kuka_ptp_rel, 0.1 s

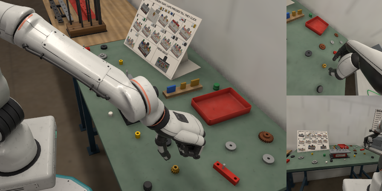R joints 30 4 114 25 42 -71, 572 -192 109, -1 -1 -100, 99 10 -1, 21, tips 22 36 175, 23 95 177, 9 62 104, -14 57 92, -30 56 83. Torso joints 392. Base. Camera 358 -676 755, 17 75 -64, 98 -22 0

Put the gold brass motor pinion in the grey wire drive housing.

PTP_REL {A1 -0.49, A2 0.97, A3 -0.19, A4 0.74, A5 -0.30, A6 -1.21}
GRIP(30.0)
